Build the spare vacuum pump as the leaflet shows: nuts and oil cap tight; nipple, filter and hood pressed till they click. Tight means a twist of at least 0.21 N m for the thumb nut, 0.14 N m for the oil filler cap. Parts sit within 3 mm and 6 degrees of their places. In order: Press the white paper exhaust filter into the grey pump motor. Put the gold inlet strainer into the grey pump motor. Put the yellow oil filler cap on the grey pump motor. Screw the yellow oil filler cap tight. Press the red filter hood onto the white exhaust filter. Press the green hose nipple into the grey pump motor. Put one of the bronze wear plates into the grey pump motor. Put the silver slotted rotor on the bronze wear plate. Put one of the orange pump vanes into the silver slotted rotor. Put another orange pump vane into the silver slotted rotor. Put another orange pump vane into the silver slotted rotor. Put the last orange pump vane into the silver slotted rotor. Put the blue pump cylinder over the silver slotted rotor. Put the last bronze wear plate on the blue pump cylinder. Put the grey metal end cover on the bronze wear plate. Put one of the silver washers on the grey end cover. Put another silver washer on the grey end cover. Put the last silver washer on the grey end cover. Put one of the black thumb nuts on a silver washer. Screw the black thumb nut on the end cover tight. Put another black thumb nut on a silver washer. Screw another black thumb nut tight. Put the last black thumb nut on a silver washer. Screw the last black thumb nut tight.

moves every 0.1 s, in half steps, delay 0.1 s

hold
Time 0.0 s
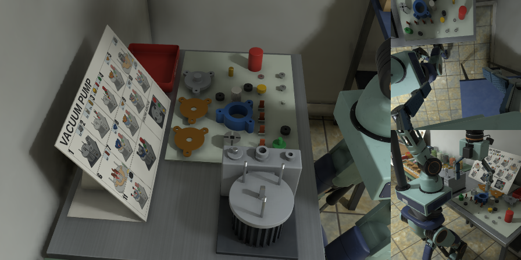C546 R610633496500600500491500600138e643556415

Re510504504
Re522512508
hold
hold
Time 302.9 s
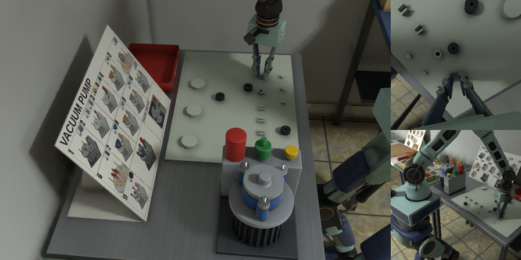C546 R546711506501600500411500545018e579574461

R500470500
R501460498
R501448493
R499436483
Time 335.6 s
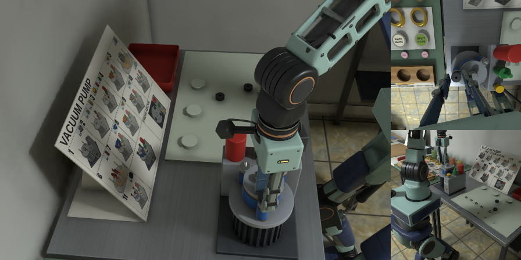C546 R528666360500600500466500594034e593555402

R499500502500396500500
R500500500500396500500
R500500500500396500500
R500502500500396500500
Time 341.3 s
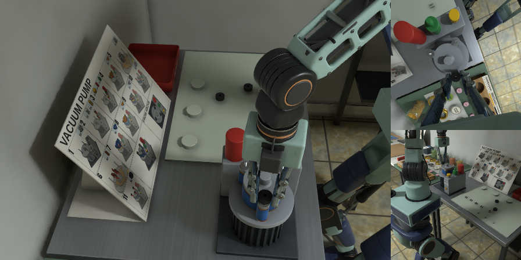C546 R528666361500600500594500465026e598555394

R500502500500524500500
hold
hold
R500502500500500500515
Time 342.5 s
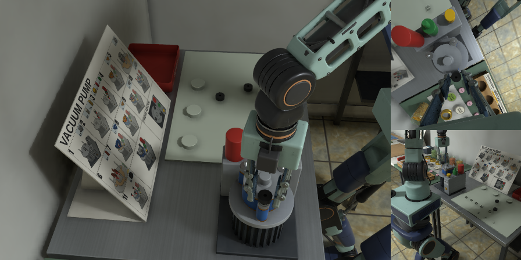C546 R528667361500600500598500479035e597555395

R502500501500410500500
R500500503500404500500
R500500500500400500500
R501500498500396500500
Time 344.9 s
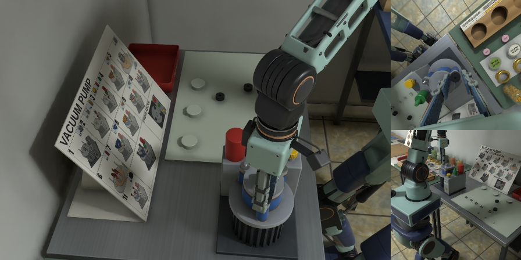C546 R528667360500600500469500405035e587556412

R500500500500436500500
R500500500500456500500
R501500498500476500500
R500500500500492500500
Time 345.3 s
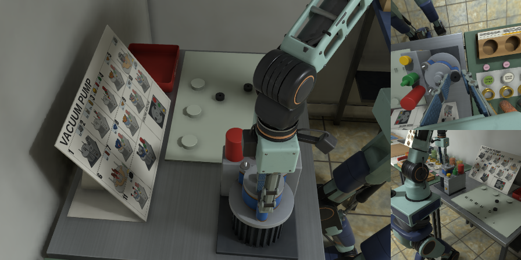C546 R528667360500600500505500400035e586557414

hold
hold
R500500500500500500465
hold
hold
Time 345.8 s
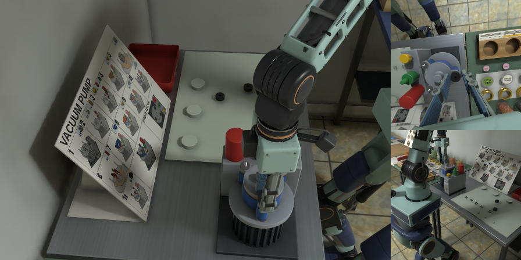C546 R528667361500600500506500400031e586557414

hold
hold
hold
R500500497500510500500
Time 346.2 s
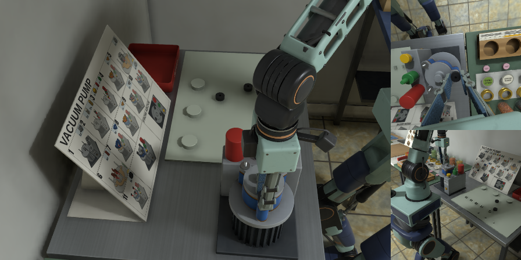C546 R528667361500600500506500400025e586557414

R500500497500526500500
R500500497500546500500
R500502497500566500500
R500502497500580500500
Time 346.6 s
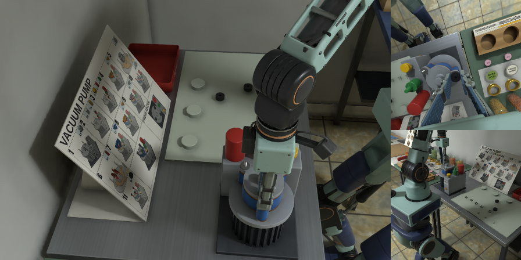C546 R528667361500600500474500403025e587557412

R500502497500592500500
R500502497500596500500
R500502497500596500500
R500502497500594500500
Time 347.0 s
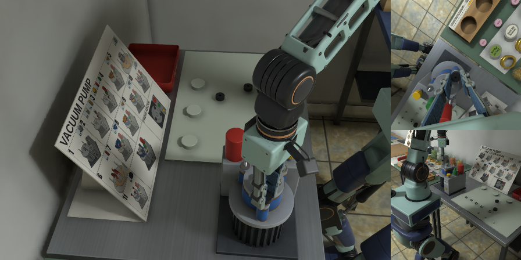C546 R528667361500600500418500443025e589556409

R498502496500596500500
R498502496500596500500
R498502496500594500500
R498502496500594500500
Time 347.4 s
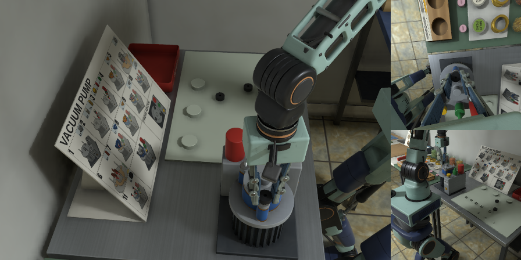C546 R528667361500600500401500510025e591555406

R498502496500594500500
R498502496500596500500
R497502495500596500500
R495502496500596500500
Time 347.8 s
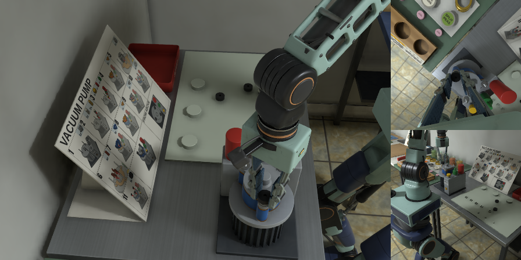C546 R528667361501600500431500573025e592555403

R495502496500596500500
R495500496500594500500
R495502496500594503500
R497500497500596503500
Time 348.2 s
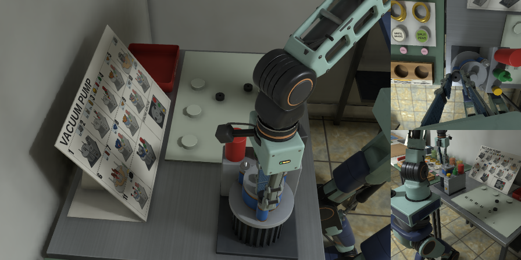C546 R528667361501600500486500599025e593555401

R497502497500598503500
R496502499500596500500
R496502499500594500500
R496502499500594500500
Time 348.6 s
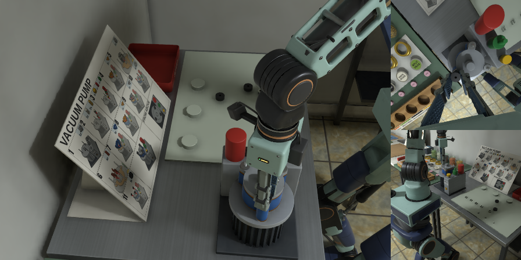C546 R528667361501600500555500584025e595555399

R496502499502596501500
R496500499502596501500
R497502500502596501500
R497502500502594501500
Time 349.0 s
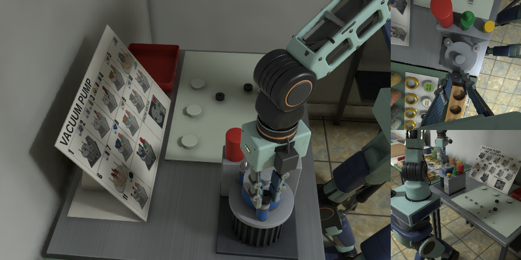C546 R528667361500600500596500527025e596555396

R497502500500588500500
R497502500500578500500
R498502499502560501500
R498502499502540501500
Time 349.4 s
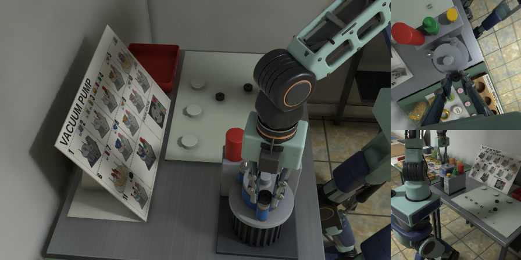C546 R528667361500600500594500467025e597555394

hold
hold
hold
R498502499500500500514
R498502499500500500510
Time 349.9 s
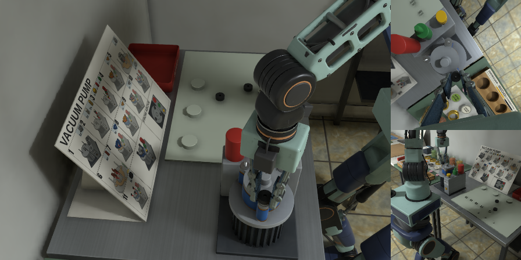C546 R528667361500600500589500455025e598555393

hold
hold
R502498501499494502500
R502498501500482500500
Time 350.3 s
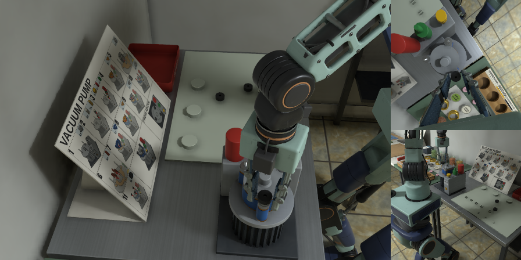C546 R528667361500600500590500455035e598555393

R500496503500466500500
R499498502500448500500
R500498500500430500500
R501500498500414500500
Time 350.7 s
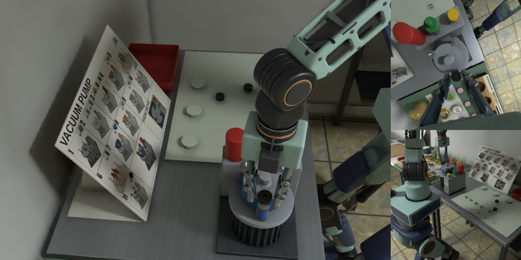C546 R528666361500600500599500485035e597555395

R500500500500404500500
R500500500500400500500
R500500500500398500500
R500502500500398500500
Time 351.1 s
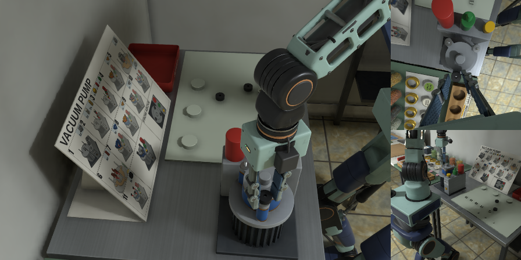C546 R528666361500600500589500545035e596555397

R500502500500400500500
R500500500500402500500
R500500500500400500500
R500500500500400500500
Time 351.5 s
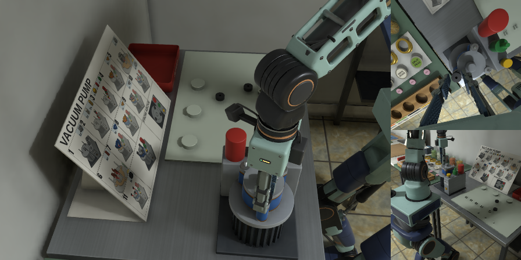C546 R528667360500600500524500597035e595555400

R500500500501402498500
R500500500501402498500
R500500500500402500500
R500500500500402500500
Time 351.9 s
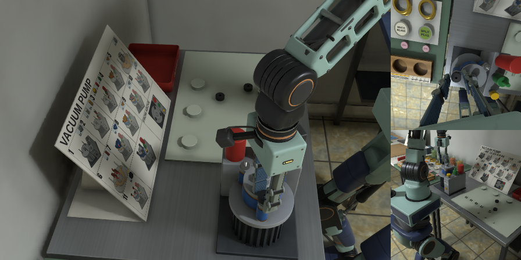C546 R528667360500600500451500587035e593555403

R500500500500400500500
R498500499500400500500
R500500500500400500500
R499498502500402500500
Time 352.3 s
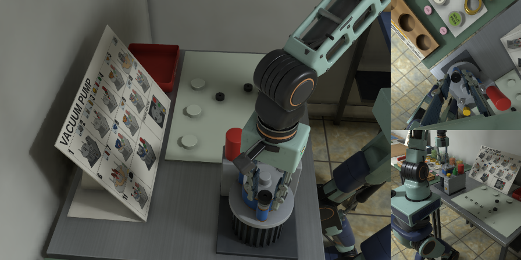C546 R528667360500600500407500538035e592555405

R499500502500406500500
R500500500500418500500
R501502498500432500500
R500500500500448500500
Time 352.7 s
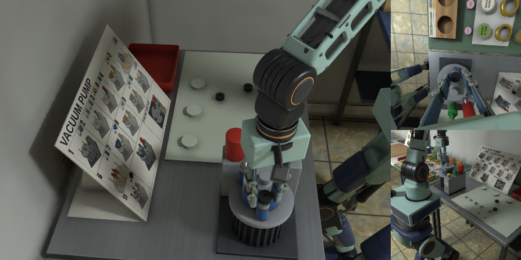C546 R528666360500600500407500464035e590555408

R500500500500468500500
R500500500500486500500
hold
hold
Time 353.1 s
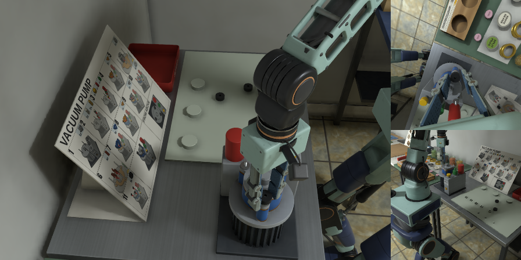C546 R528666360500600500416500445035e589556408

R500500500500500500465
hold
hold
hold
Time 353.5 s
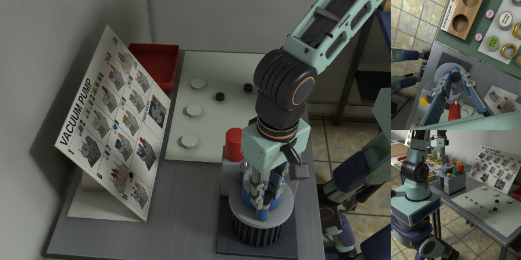C546 R529667360500600500416500445027e589556409

R498500499
hold
hold
hold
hold
hold
R500500500
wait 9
R500500500500506500500
R500500500500518500500
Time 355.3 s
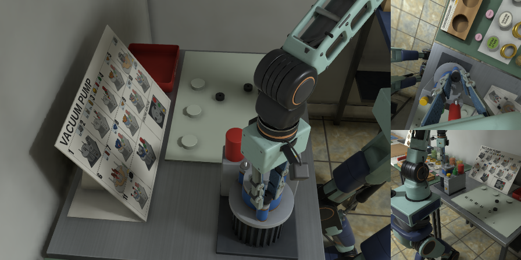C546 R529667360500600500416500446026e589556409

R500500500500526500500
R500500500500530500500
R500500500500530500500
R500500500500530500500
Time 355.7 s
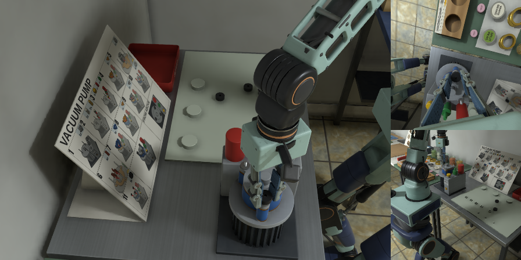C546 R529667360500600500406500466026e590555408

R500500500500532500500
R500500500500532500500
R500500500500530500500
R500500500500530500500
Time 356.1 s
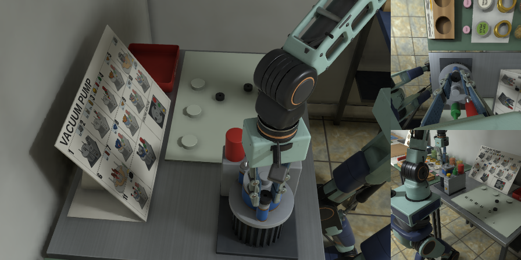C546 R528667360500600500401500488026e591555407

R500500500500530500500
R500500500500530500500
R500500500500530500500
R500500500500532500500
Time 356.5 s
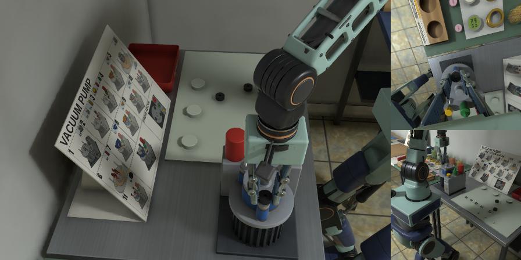C546 R528667360500600500401500511026e591555406

R500500500500532500500
R500500500500530500500
R500500500500530500500
R500500500500530500500
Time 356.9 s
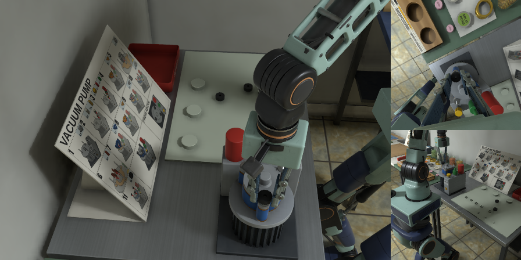C546 R528667360500600500405500532026e592555405

R500500500500526500500
hold
hold
R500500500500502500500
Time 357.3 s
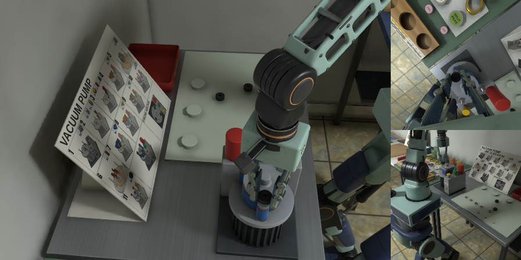C546 R528667360500600500411500545026e592555405

R500500500500526500500
R500500500500554500500
R500500500500570500500
R500500500500574500500
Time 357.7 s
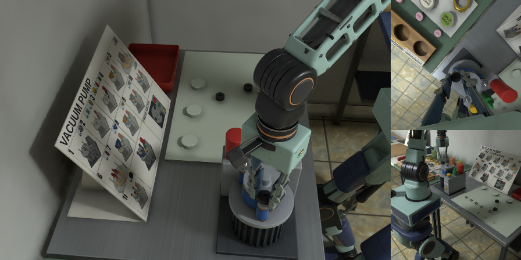C546 R528667360500600500431500572026e593555403

R500500500500574500500
R500500500500574500500
R500500500500572500500
R500500500500572500500
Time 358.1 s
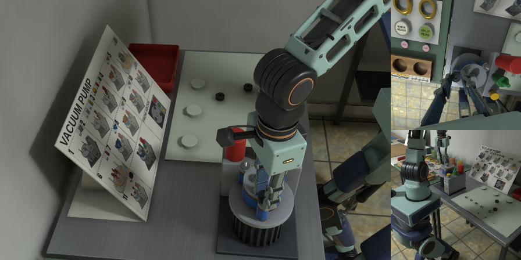C546 R528667361500600500480500598026e594555401

R500500500500572500500
R500500500500574500500
R500500500500574500500
R500500500500572500500
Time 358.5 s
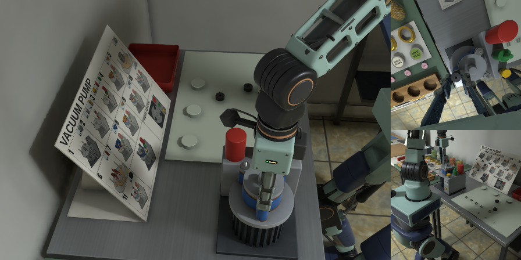C546 R528667361500600500535500594026e595555400

R500500500500574500500
R500500500500574500500
R500500500500574500500
R500500500500574500500
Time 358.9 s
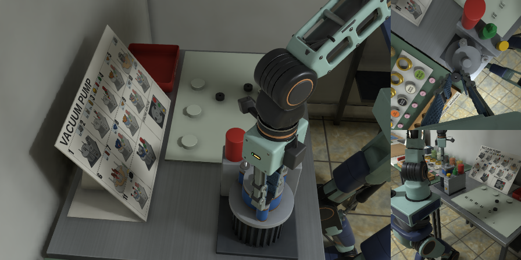C546 R528667361500600500579500561026e596555398

R500500500500574500500
R500500500500574500500
R500500500500572500500
R500500500500574500500
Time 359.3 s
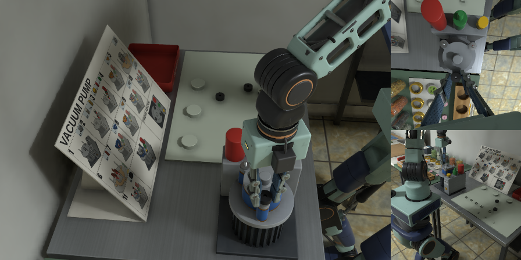C546 R528667361500600500600500510026e597555396

R500500500500572500500
R500500500500572500500
R500500500500574500500
R500500500500574500500
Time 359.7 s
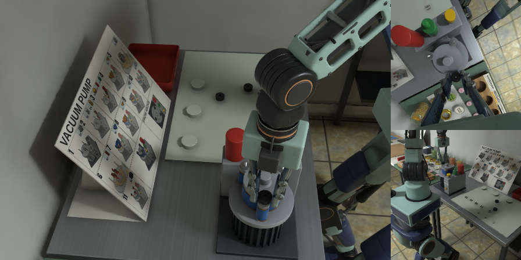C546 R528667361500600500590500456026e598555394

R500500500500570500500
R500500500500566500500
R500500500500564500500
R500500500500556500500
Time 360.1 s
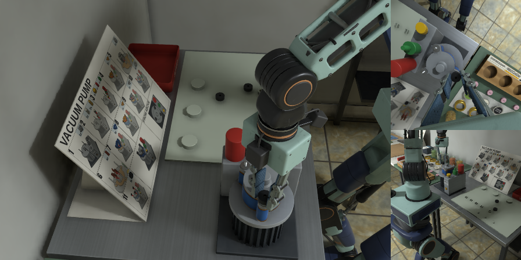C546 R529667361500600500556500417026e599555392

R500500500500538500500
R500500500503524500500
R500500500503518500500
R500500500502518501500
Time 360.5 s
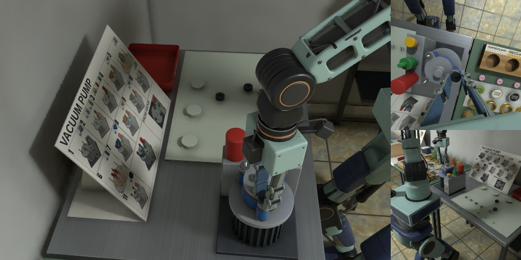C546 R529667361500600500535500406026e604557382

R500500500502518501500
R500500500502518501500
R500500500500520500500
R500500500500520500500
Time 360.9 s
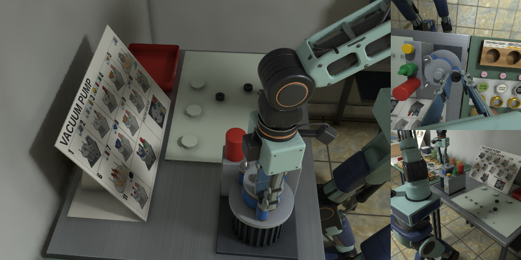C546 R529667361500600500521500402026e608561373

R500500500502520501500
R500500500502518501500
R500500500501518498500
R500500500501512498500
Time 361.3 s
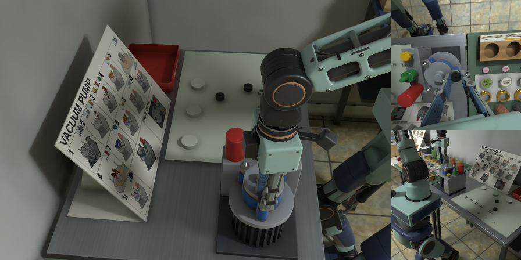C546 R529667361500600500509500400026e611565365

hold
hold
R500500500500500500515
hold
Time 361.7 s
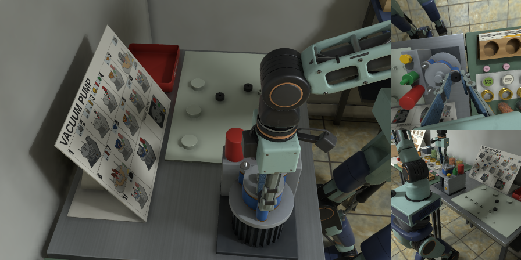C546 R529667361500600500505500400026e611568361

hold
hold
hold
hold
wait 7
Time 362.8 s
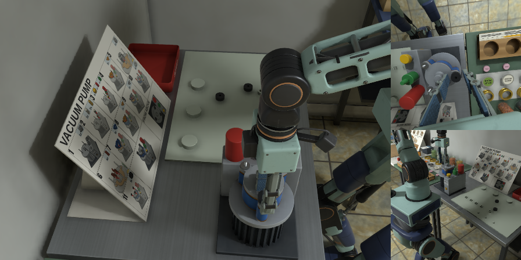C546 R529667361500600500505500400041e611568361

hold
R500500500500488500500
R500500500500464500500
R500500500500446500500
R500498500500440500500
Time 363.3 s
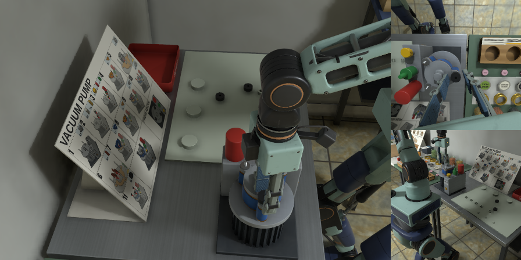C546 R529667361500600500529500404042e610566364

R500500500500438500500
R500500500500438500500
R500500500500440500500
R500500500500440500500
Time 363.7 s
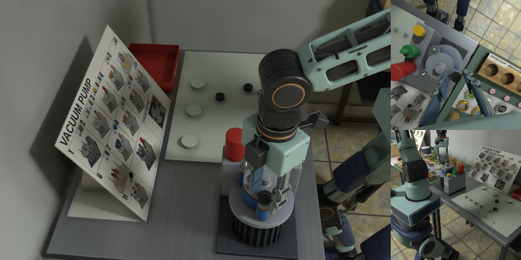C546 R528667361500600500569500428042e609563369

R500500500500440500500
R500500500500440500500
R499500502500440500500
R500498500500440500500
